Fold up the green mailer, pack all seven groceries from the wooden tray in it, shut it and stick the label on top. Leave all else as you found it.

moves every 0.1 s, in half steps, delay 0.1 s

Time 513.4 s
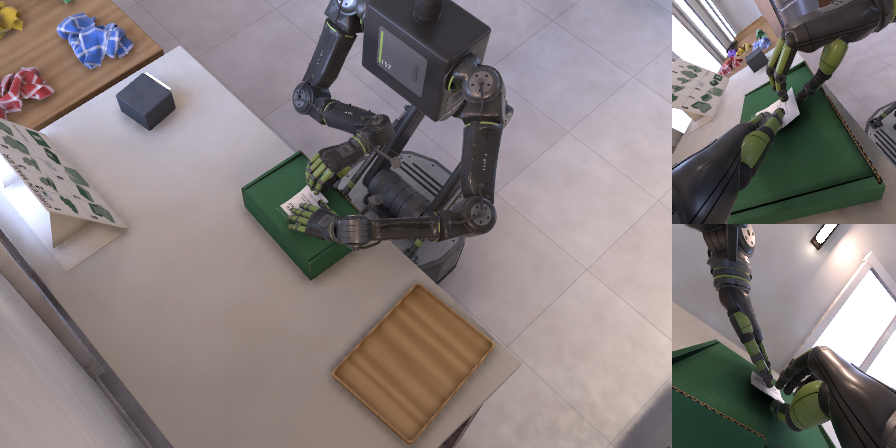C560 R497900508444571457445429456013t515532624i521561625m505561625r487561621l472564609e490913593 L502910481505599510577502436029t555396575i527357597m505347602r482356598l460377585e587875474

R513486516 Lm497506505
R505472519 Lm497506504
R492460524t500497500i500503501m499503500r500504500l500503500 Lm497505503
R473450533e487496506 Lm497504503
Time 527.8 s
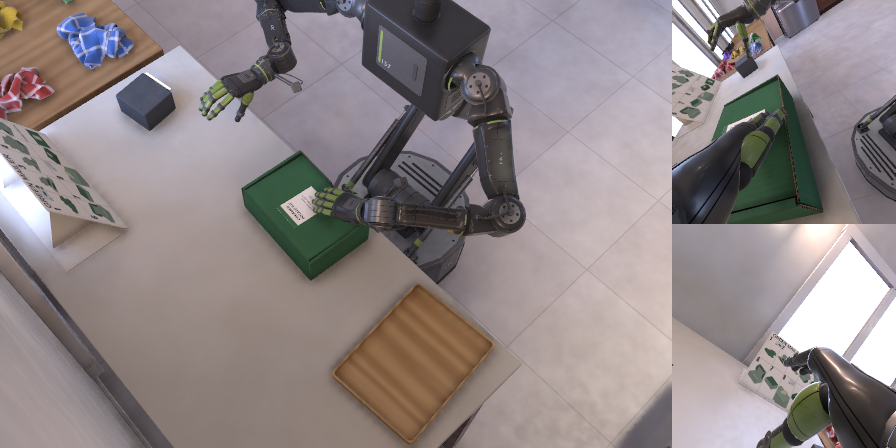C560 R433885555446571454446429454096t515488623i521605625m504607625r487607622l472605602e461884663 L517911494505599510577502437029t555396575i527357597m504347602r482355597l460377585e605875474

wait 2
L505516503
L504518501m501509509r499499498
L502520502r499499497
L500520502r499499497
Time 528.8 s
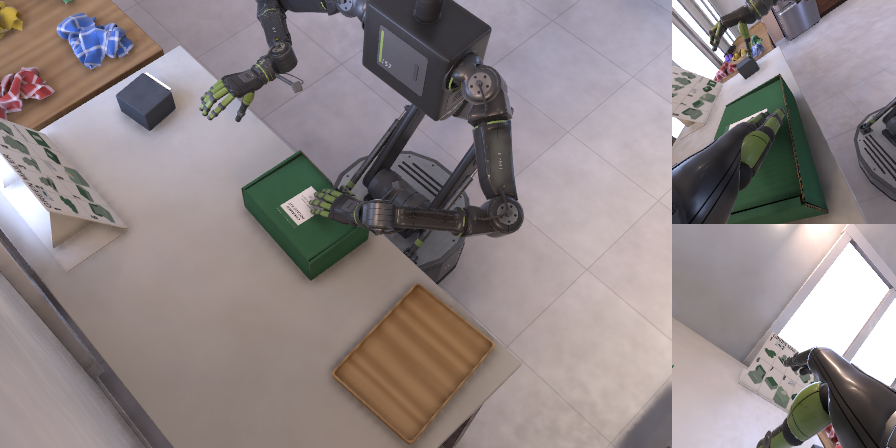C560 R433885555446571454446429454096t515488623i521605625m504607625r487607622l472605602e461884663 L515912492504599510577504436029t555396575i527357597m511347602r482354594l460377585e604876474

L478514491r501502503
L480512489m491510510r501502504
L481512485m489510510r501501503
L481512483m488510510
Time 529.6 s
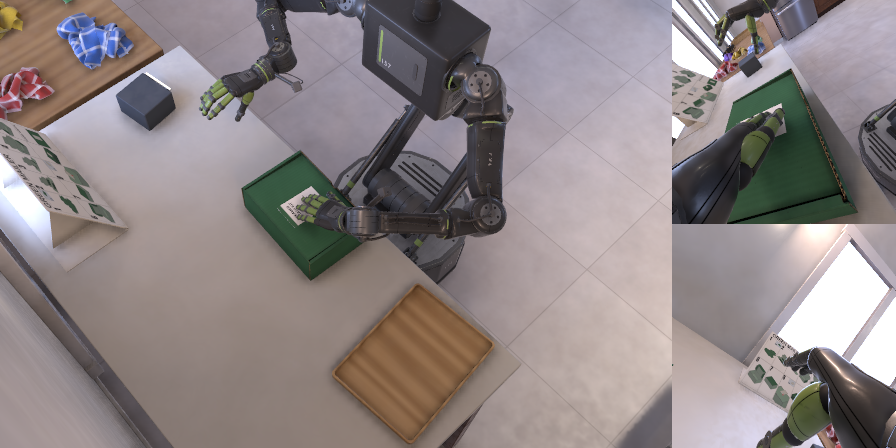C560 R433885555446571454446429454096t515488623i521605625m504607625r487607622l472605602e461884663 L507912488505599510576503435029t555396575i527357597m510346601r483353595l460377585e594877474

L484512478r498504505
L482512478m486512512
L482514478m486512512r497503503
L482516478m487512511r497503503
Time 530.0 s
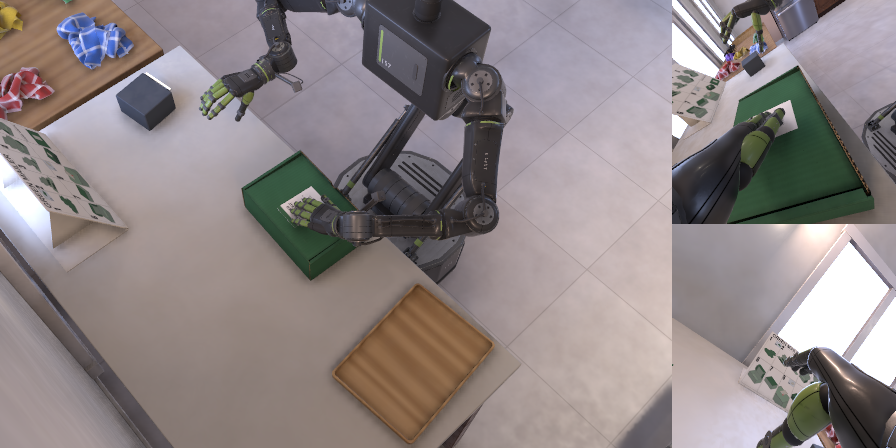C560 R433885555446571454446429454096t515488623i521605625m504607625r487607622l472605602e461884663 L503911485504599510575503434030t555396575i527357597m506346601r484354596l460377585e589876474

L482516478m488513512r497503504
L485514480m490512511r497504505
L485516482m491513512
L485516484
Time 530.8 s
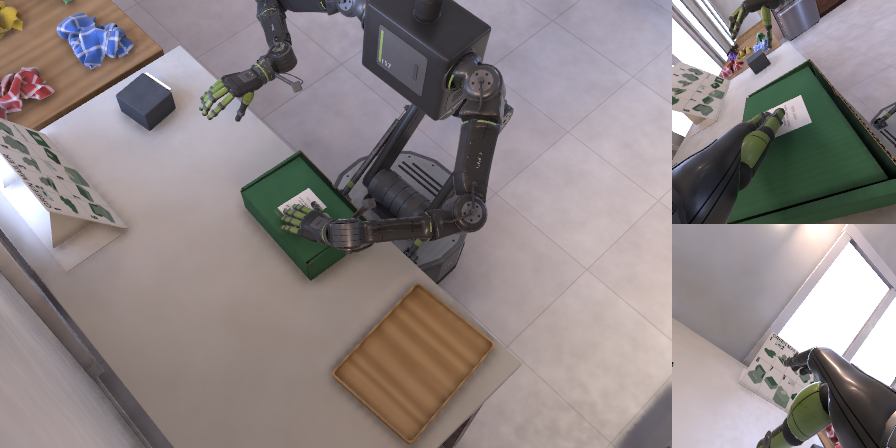C560 R433885555446571454446429454096t515488623i521605625m504607625r487607622l472605602e461884663 L497911480504599510575504434029t555396575i527357597m502347602r482355598l460377585e582875475

L501518494r498503503
hold
Lm494512511
L501516494r498503502
L501508496e493486495
L503496495m494511511
L503484495r499503503
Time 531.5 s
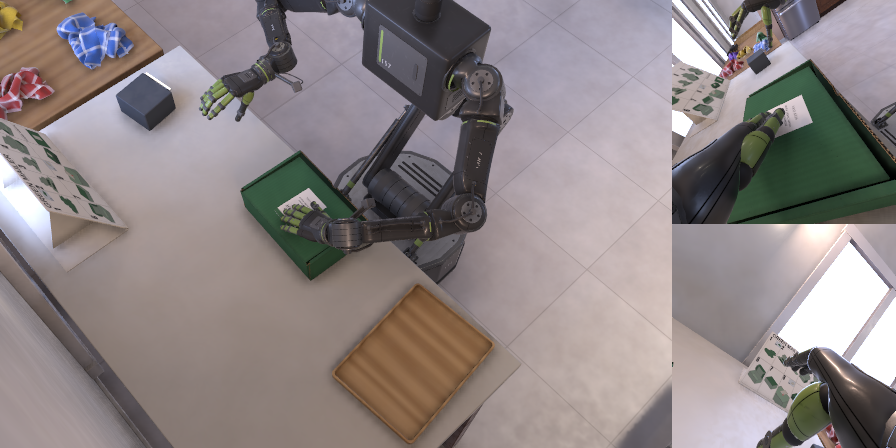C560 R433885555446571454446429454096t515488623i521605625m504607625r487607622l472605602e461884663 L497910480504599510576504435029t555396575i527357597m503348603r482356598l460377585e582874474

L505472495r500501501
L515462494m497509507r501498498
L526454486m498502501r502497497
L537444476m505492493
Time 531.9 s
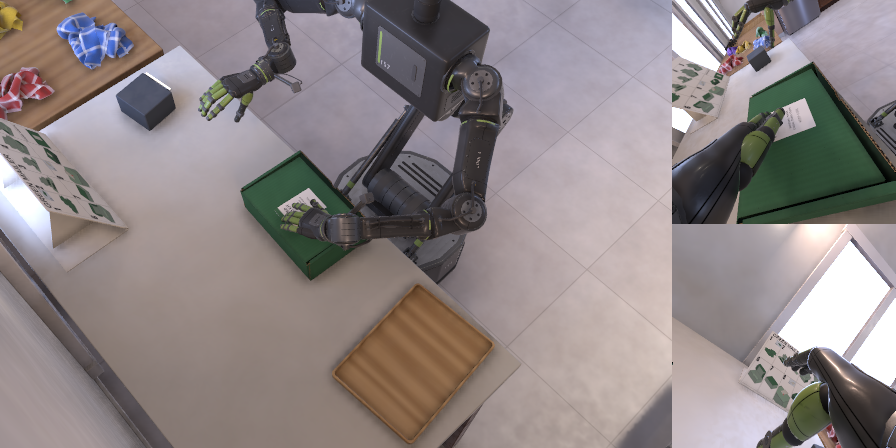C560 R433886555446571455446430454096t515488623i521605625m504607625r487607622l472605602e461884663 L498905478508599508577499436024t555396575i527357597m498358613r481358600l460377585e582871473

L547444466m506490492
L554450459m506491491
L558462455m503496495r500499500
L561470450
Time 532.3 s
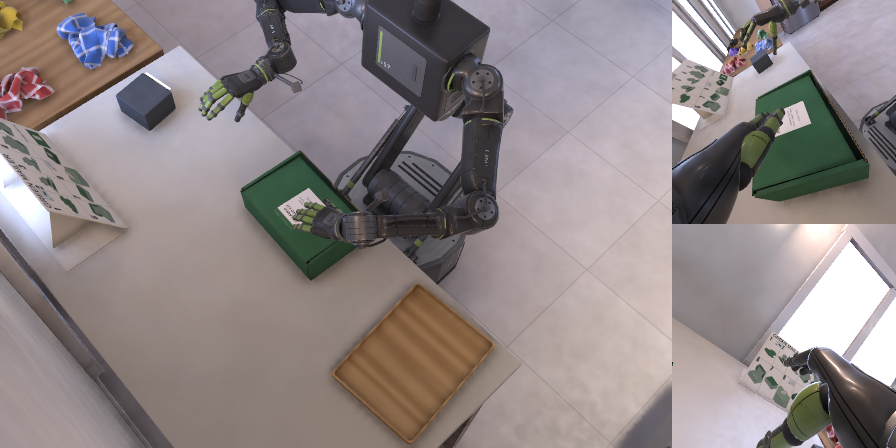C560 R433885555446571454446429454096t515488623i521605625m504607625r487607622l472605602e461884663 L507894472508599508577499436028t555396575i527357597m503349605r483356598l460377585e588866471

L563474450
L561476450r500500499
L561478450r500499498e532478495
L561478450r500500499
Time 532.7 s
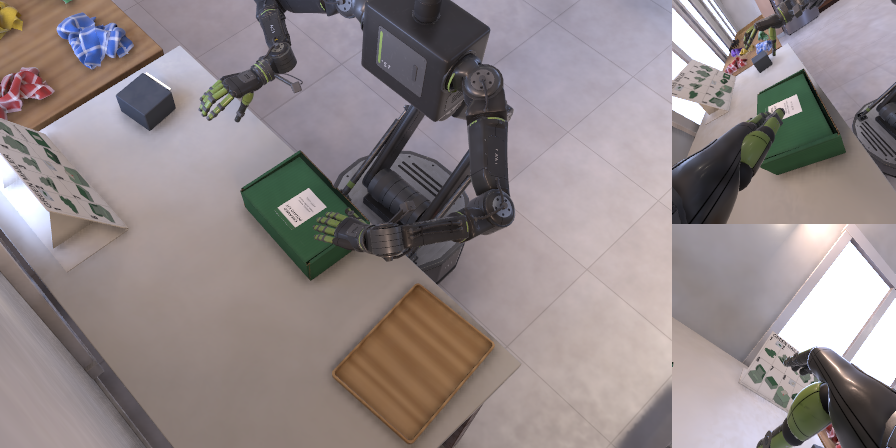C560 R433885555446571454446429454096t515488623i521605625m504607625r487607622l472605602e461884663 L521888461508599508577499436029t555396575i527357597m504347602r483355598l460377585e596863469

L561478450
L559478450r500501501
L555478453
L541482465
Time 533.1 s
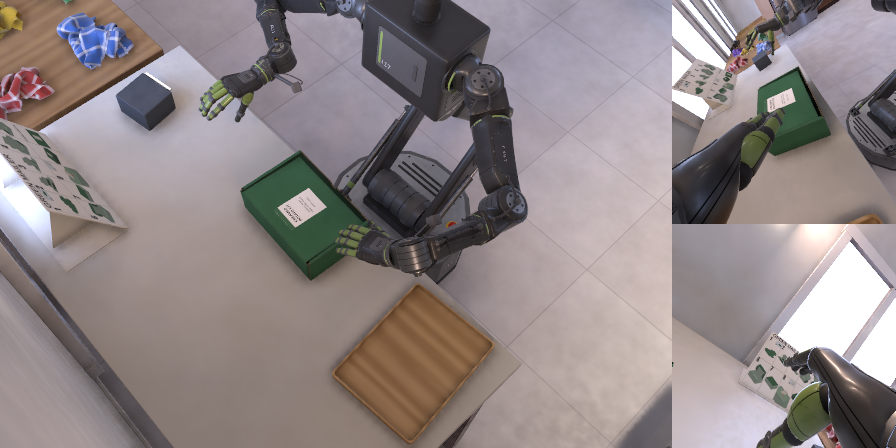C560 R433885555446571454446429454096t515488623i521605625m504607625r487607622l472605602e461884663 L534884449508599508577499436029t555396575i527357597m504347602r483355597l460377585e602859469

L527488480
L513494494
hold
L500498502
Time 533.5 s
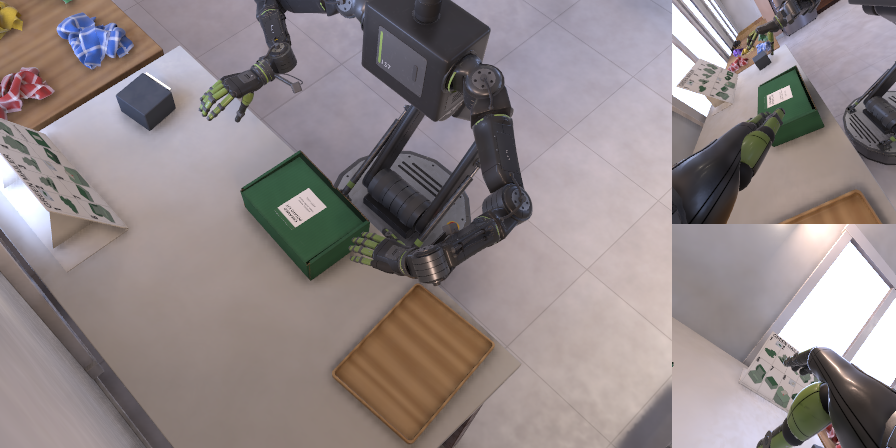C560 R433885555446571455446429454096t515488623i521605625m504607625r487607622l472605602e461884663 L540882444508599508577499436029t555396575i527357597m504347602r483355597l460377585e604857469

hold
hold
hold
hold
L502498502
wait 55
R518498487500496500500 L489498508503494495500
R536498468 L474500516506488489500
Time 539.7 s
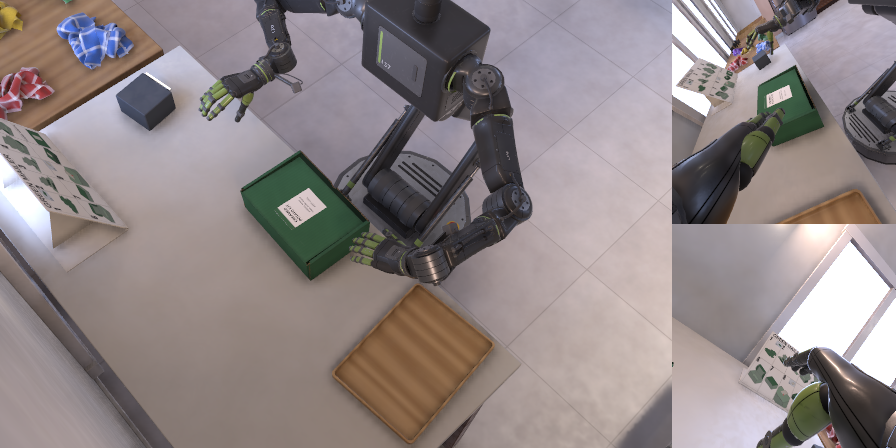C560 R433885555446571455446429454096t515488623i521605625m504607625r487607622l472605602e461884663 L540882444509599508577498436029t555396575i527357597m504347602r483355597l460377585e604857469

R552498456502494498500 L461502522510484484500
R563498450504492497500e497544426 L454502527511480482500
R566498445504492497500e500540419 L452500530513478482500
R564496445502492498500e505540414 L454498529513478480500
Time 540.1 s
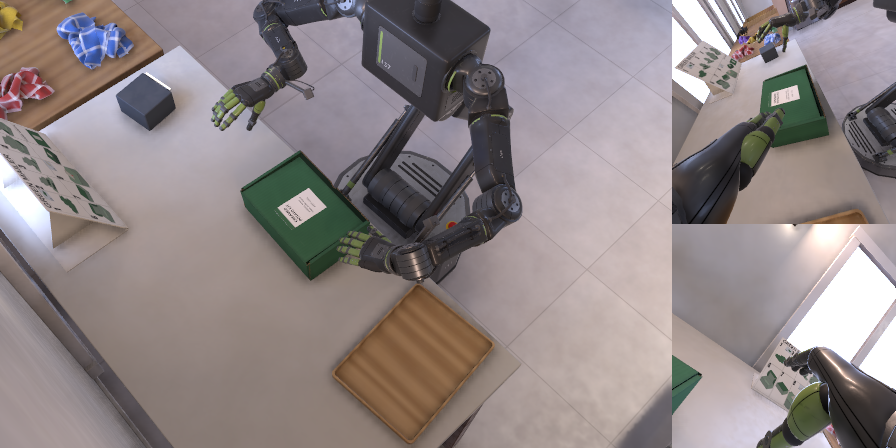C560 R443885546449572453447431451096t515488623i521605625m504607625r487607622l472605602e460893651 L533882448518597517583494445029t555396575i527357597m504347602r483355597l460377585e597857469

R564494445502490498500e509536412 L454498527511478480500
R566496445503490495500e510532409 L452502528511478482500
R566494445503492495500e514526411 L452502528513478482500
R566496445502492498500e519520414 L452502530513478480500
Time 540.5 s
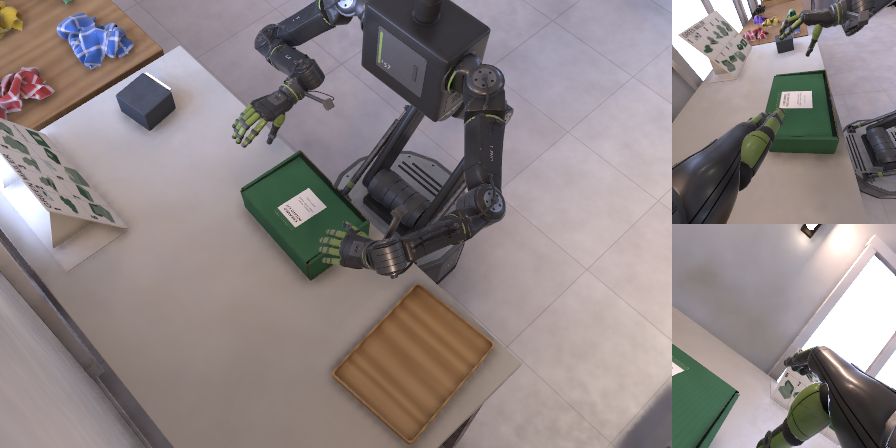C560 R458885534454574452449433446096t515488623i521605625m504607625r487607622l472605602e462901632 L523883454528591530590486459029t555396575i527357597m504347602r483355597l460377585e588857469

R568496443502490498500 L454500529511478480500
R570498445502490498500 L456502529511476480500
R575500452502490498500 L456500529513476482500
R579504459502488498500e533510438 L454502531513478482500
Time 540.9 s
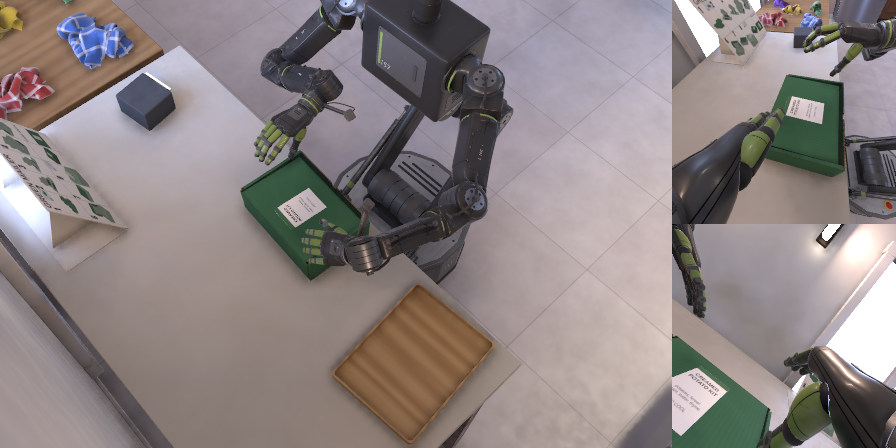C560 R473885521458576450452435441096t515488623i521605625m504607625r487607622l472605602e468905613 L513883461535583544593475473029t555396575i527357597m504347602r483355597l460377585e578856471

R580508467500488500500e531508451 L451506534513480480500
R581510473500486500500e532510461 L449514534511480480500
R581514477500486500500e535514466 L449520538511480478500
R579520478500486500500e536514472 L452526544513480478500
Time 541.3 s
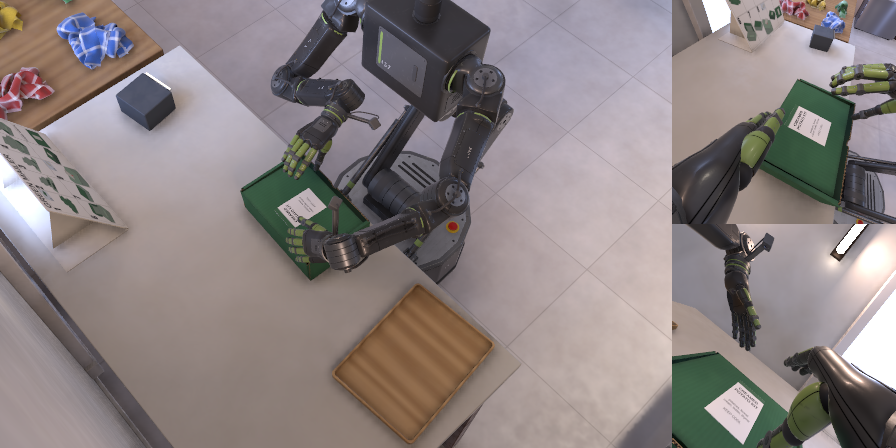C560 R490887513463577447457436437096t515488623i521605625m504607625r487607622l472605602e475908602 L502885467539572558592463485029t555396575i527357597m504347602r483355597l460377585e567856474

R572534479500488498500e532516487 L452528546515482477500
R557552479500488498500e527518504 L454530544513482480500
R534570483e514520524 L462542540509486482500
R510576486498496500500e503516534 L475556536506490487500
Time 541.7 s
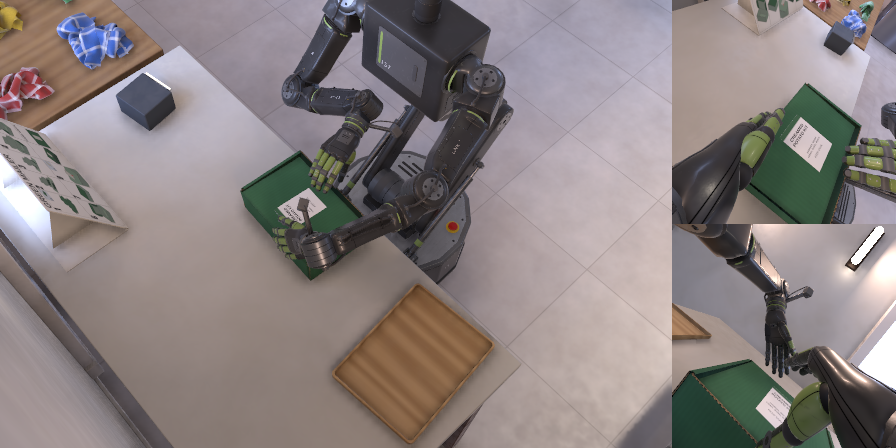C560 R506894507469577444463436433096t515488623i521605625m504607625r487607622l472605602e483911598 L492891477541559570586449493029t555396575i527357597m504347602r483355597l460377585e556857480

R494560489 L490550526
R488536490500498500500 L500534514500498500500
R489514496 L505514509
R494500499 L509502509
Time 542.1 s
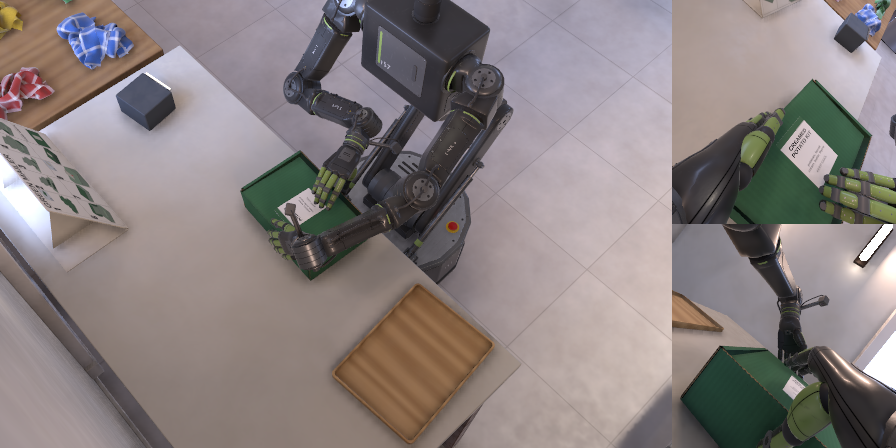C560 R506908504469577443464436432096t515488623i521605625m504607625r487607622l472605602e483913604 L488901482541554574583444495029t555396575i527357597m504347602r483355597l460377585e554863482

R496496499 L510496511
R496496499 L510496511
R496496499 L510498511
R496498499 L510498511
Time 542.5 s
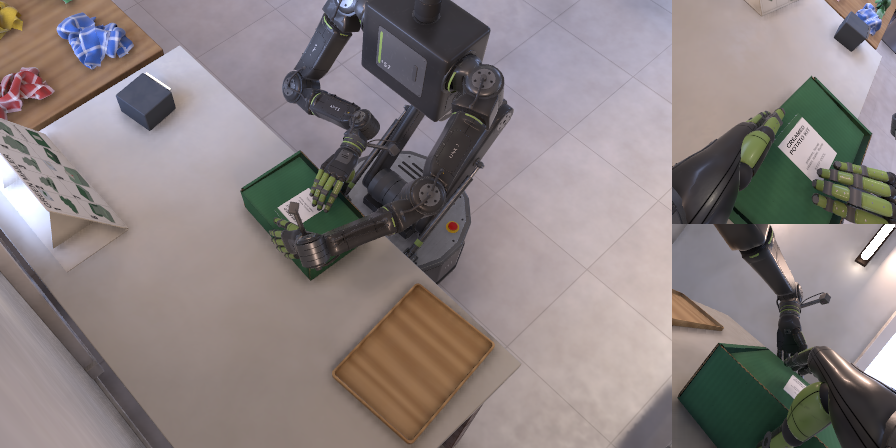C560 R505908503470577443464436432096t516486622i521605625m504607625r487607622l472605602e482913604 L490902483540554574583445495030t555396575i526355595m504347602r483355597l460377585e558865480

R494498499t499503501 L512498510
R494498499t499504501 L509498509i501503503e511498494
Rt498505501 L507498507i501503504
Rt498507502 Li501504505
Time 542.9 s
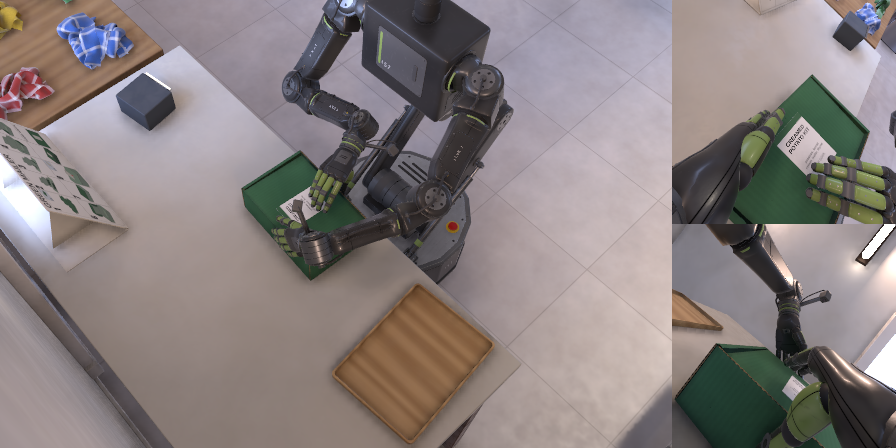C560 R504908503470577444464436432096t517484622i521605625m504607625r487607622l472605602e482913604 L492902485540554574583445496031t555396575i526354594m504347602r483355597l460377585e561866479

hold
Rt497507502 Li502505506
Rt497509502
Rt497510502 Li501506507
Li501506507
Rt496508501 Li501507507
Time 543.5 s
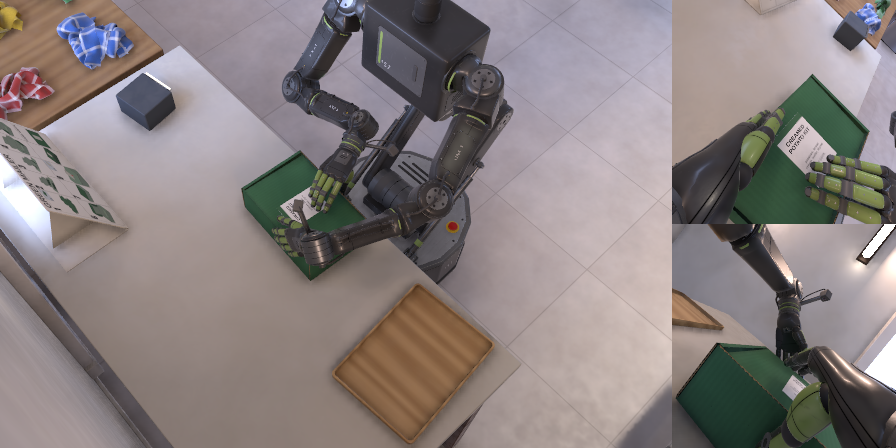C560 R504908503470577444464437432096t517487622i521605625m504607625r487607622l472605602e482913604 L492902485539554574583445496031t555396575i527354594m504346601r483355597l460377585e562866479

Rt495505500 Li501507508l500501501
Li501508509
Li501508508
Rt494505501 Li501509509
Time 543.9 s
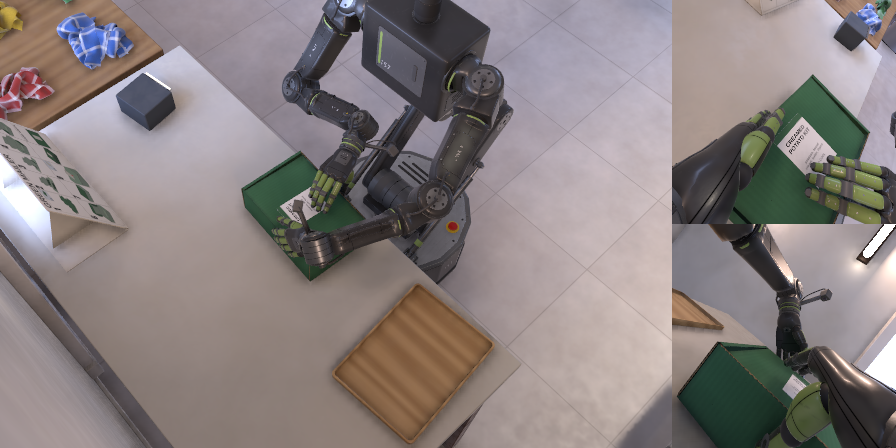C560 R504908503470577444464437432096t517487622i521605625m504607625r487607622l472605602e482913604 L492902485539555574583445496031t555396575i527354594m504346601r483355597l460377585e562866479

Rt494506501 Li501509509
hold
Rt494507501
Li501509509
Rt493506501
Rt493506501 Li501509510
hold
Rt493507501
Li502510511
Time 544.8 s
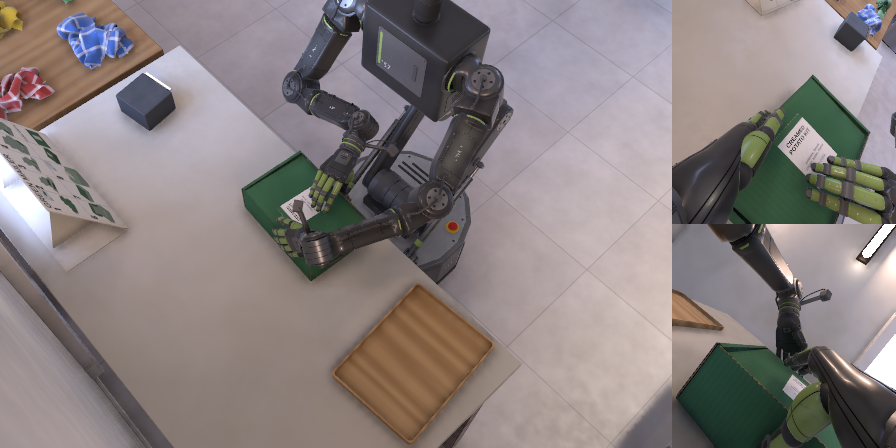C560 R504908503470577444464436432096t516486622i521605625m504607625r487607622l472605602e482913604 L492902484539555574584445497030t555396575i527355595m504347602r483355597l460377585e562866478

hold
hold
hold
Li501511511
hold
Rt493507501
Li501510510
hold
hold
hold
Li501510510
hold
hold
hold
Li501511510
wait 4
Rt493507500 Li501511511
hold
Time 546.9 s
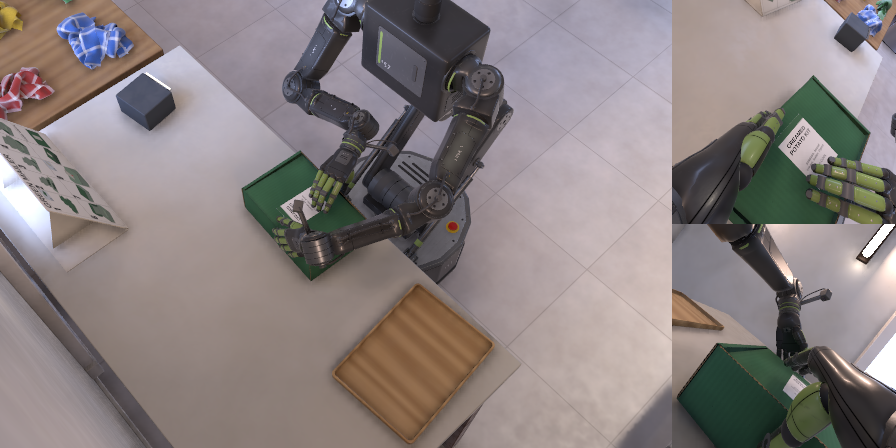C560 R505908503471577444463437432096t515487622i521605625m504607625r487607622l472605602e482913604 L491902484539555574584445497029t555396575i527356596m504347602r483355597l460377585e562866478

Rt494506500
Rt493506500
Rt494506501
Rt495506501
Rt498507501
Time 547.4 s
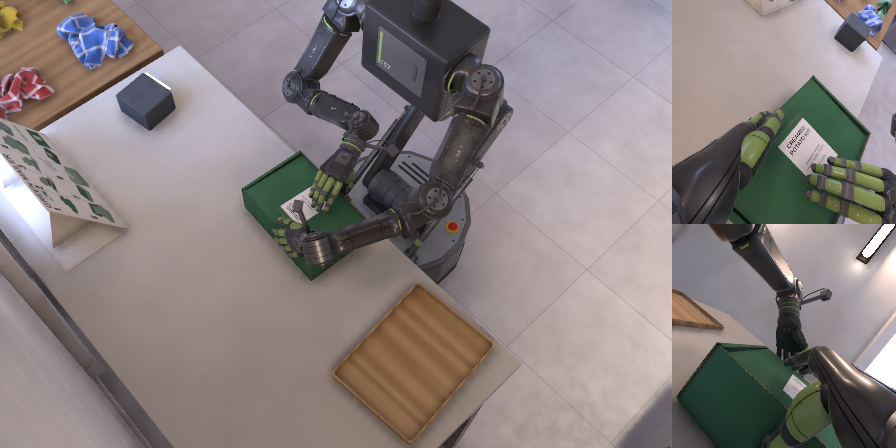C560 R504908503471577444463437432096t515486621i521605625m504607625r487607622l472605602e482913604 L491902484539555574584445497029t555396575i527357597m504347602r483355597l460377585e562866478

hold
Rt497507501
Li501511511
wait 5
R498494502 L501498504
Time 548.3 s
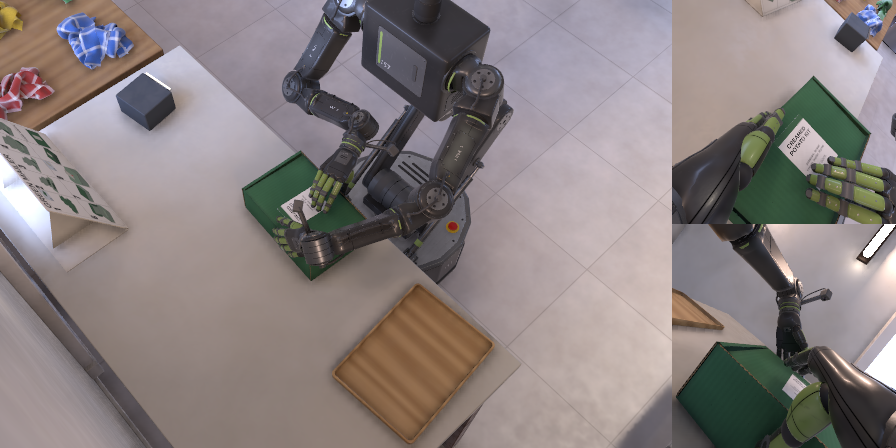C560 R504908503470577444464437432096t517487622i521605625m504607625r487607622l472605602e482913604 L491902484539555574584445497029t555396575i527357597m504347602r483355597l460377585e562866478

R503492506 L494498499
R508488511 L489496496
R510482513 L491488493
R509470509t497504501 L499468494i500504504
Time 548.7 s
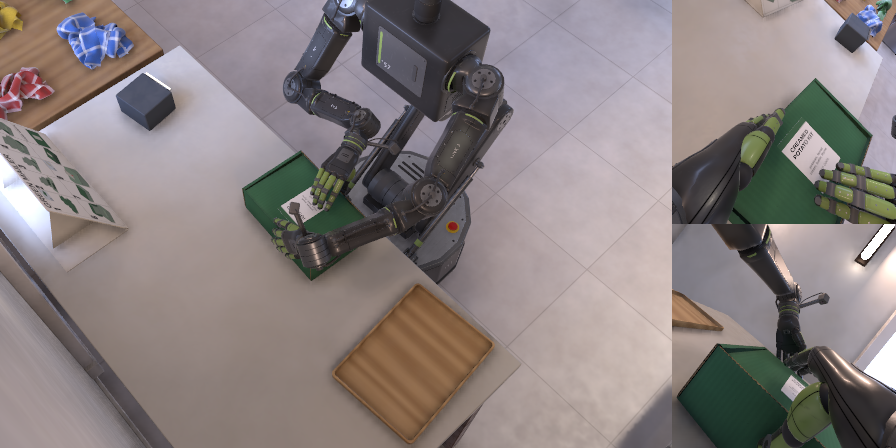C560 R505907504470577444464436432096t515491622i521605625m504607625r487607622l472605602e483913604 L489901483540554574583445496026t555396575i527363604m504347602r483355597l460378585e558864480

R505454503e494490477 L507448493i500502501
R500434502t502498501e489482465 L519430489i500500499
R494420503t502496500e488476459 L528418484i500496496
R479420507t503496500e481474469 L545422475i500492493
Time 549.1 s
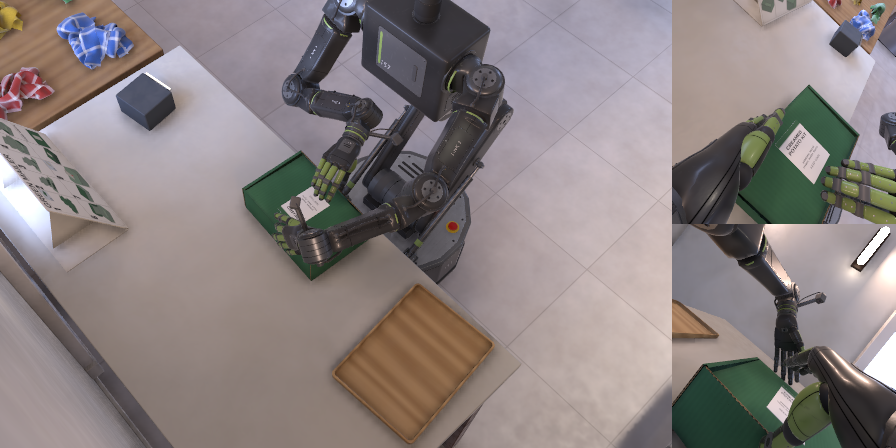C560 R506896505470577443464436432096t514491623i521605625m504607625r487607622l472605602e482911599 L492890480540554574583445495025t555396575i527365605m504347602r483355597l460378585e558859479

R462430514t501497500e471474484 L560436468i500493493
R447440520e462474502 L571450465i500495495
R437446524e456474515 L576458466
R433450527e453474522 L578460466e557480479
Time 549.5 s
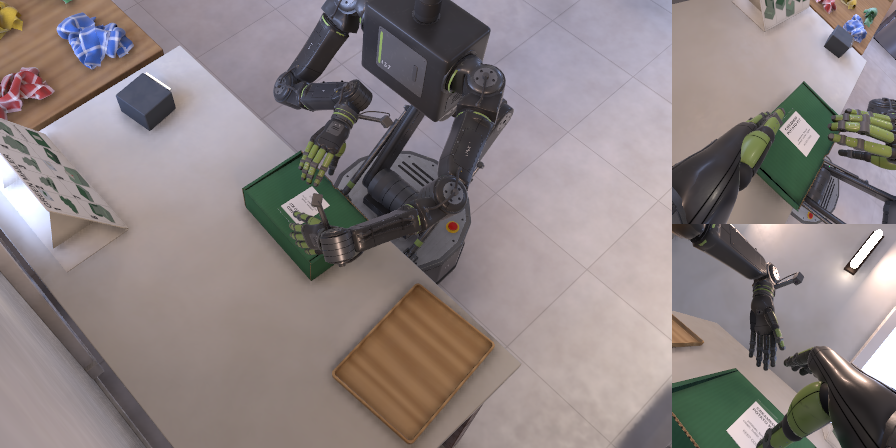C560 R497882508470577443464436432096t515487623i521605625m504607625r487607622l472605602e477906595 L505877473540554574583445495029t555396575i527357597m504347602r483355597l460378585e567854474

R432452529e453472525 L577462464e556472481
R429452527e454470529 L580460465e556466485
R429452525 L576460468e555466487
R431452525e475480522 L559470475e538468494
